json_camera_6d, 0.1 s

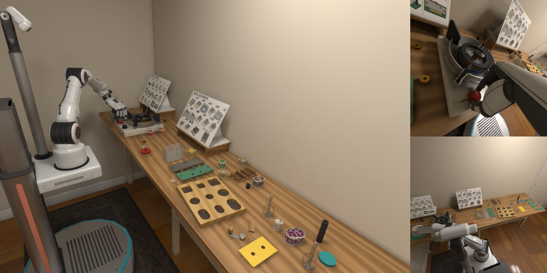R -678 -128 1836, -6 91 41, 98 13 -14, 17, tips 22 39 177, 22 91 178, 9 64 89, -15 60 79, -31 59 72. Base. Camera 748, 5 -91 -41
{"arm": {"position": [-0.678, -0.128, 1.836], "rotation": [0.180, -0.390, 0.903, 0.982, 0.129, -0.140], "gripper": 0.017, "thumb": [0.022, 0.039, 0.177], "index": [0.022, 0.091, 0.178], "middle": [0.009, 0.064, 0.089], "ring": [-0.015, 0.060, 0.079], "little": [-0.031, 0.059, 0.072]}, "base": [0.000, 0.000, 0.000]}

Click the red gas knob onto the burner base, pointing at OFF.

{"arm": {"position": [-0.678, -0.132, 1.833], "rotation": [0.181, -0.390, 0.903, 0.982, 0.128, -0.141], "gripper": 0.019, "thumb": [0.022, 0.038, 0.177], "index": [0.022, 0.093, 0.178], "middle": [0.009, 0.064, 0.090], "ring": [-0.014, 0.060, 0.079], "little": [-0.030, 0.059, 0.072]}, "base": [0.000, 0.000, 0.000]}
